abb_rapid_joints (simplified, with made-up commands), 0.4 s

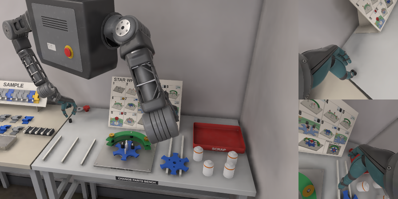R joints -36 42 -19 130 -10 -54 52, 299 -240 142, 1 0 -100, 100 -3 1, 96, tips 15 -9 124, 23 103 125, 6 104 125, -10 40 66. L joints 2 79 -93 115 -55 -48 129, 142 357 50, 0 -1 -100, -100 8 0, 31, tips 15 -24 124, 24 -70 126, 7 -70 126, -10 -40 66. Torso joints 639. Base. Camera -622 -822 860, 70 53 -48, 60 -80 0
T_ROB_R: MoveAbsJ [-35.6,41.7,-18.9,130.4,-10.1,-54.3,52.1], v10, fine, tool0;
T_ROB_R: g_MoveTo 96.0;
T_ROB_R: Set_thumb [15.2,-9.3,123.9];
T_ROB_R: Set_index [23.5,103.4,125.1];
T_ROB_R: Set_middle [6.4,103.7,125.3];
T_ROB_R: Set_ring [-9.8,40.0,65.7];
T_ROB_L: MoveAbsJ [2.3,79.0,-92.6,114.6,-55.2,-47.7,129.2], v10, fine, tool0;
T_ROB_L: g_MoveTo 30.8;
T_ROB_L: Set_thumb [14.7,-24.1,124.4];
T_ROB_L: Set_index [24.1,-69.8,125.7];
T_ROB_L: Set_middle [6.5,-70.1,125.5];
T_ROB_L: Set_ring [-10.1,-40.0,66.2];
Set_torso [638.6];
Set_base [0.0,0.0,0.0];

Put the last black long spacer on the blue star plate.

T_ROB_R: MoveAbsJ [-35.6,41.7,-18.9,130.5,-10.1,-54.4,52.1], v10, fine, tool0;
T_ROB_R: Set_thumb [15.2,-9.4,124.1];
T_ROB_R: Set_index [23.4,102.9,125.0];
T_ROB_R: Set_middle [6.3,104.4,125.2];
T_ROB_R: Set_ring [-9.8,40.2,65.0];
T_ROB_L: MoveAbsJ [4.7,76.2,-95.6,111.4,-53.5,-49.8,131.0], v50, fine, tool0;
T_ROB_L: g_MoveTo 30.6;
T_ROB_L: Set_thumb [14.8,-23.9,124.4];
T_ROB_L: Set_ring [-10.1,-40.0,65.5];
Set_base [-0.1,0.1,0.0];
